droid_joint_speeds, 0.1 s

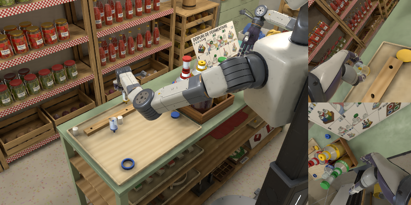R joints 72 41 -66 61 -73 98 -115, 576 -223 269, -58 75 -33, 37 -13 -92, 96, tips 15 -12 123, 21 106 124, 4 106 125, -13 107 122, -28 104 102. L joints 40 45 -37 61 59 -47 -5, 664 436 70, 0 -1 -100, -100 9 0, 32, tips 15 -21 124, 24 -69 125, 6 -68 125, -10 -40 64, -21 -39 58. Torso joints 768. Base. Camera -549 753 963, 74 -30 -61, -37 -93 0

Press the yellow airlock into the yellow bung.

[0.00, -0.01, 0.00, -0.01, 0.00, 0.00, 0.00, 0.00, 0.000, 0.000, 0.000, 0.000, 0.000, 0.000, 0.000, 0.000, 0.000, 0.000, 0.000, 0.000, 0.000, 0.000, 0.000, 0.01, -0.01, 0.00, -0.02, 0.01, 0.00, -0.01, 0.82, 0.000, -0.035, -0.010, 0.001, 0.023, 0.002, 0.000, 0.022, -0.003, 0.000, 0.000, -0.013, 0.000, 0.000, 0.000, 0.000, 0.000, 0.000, 0.00]
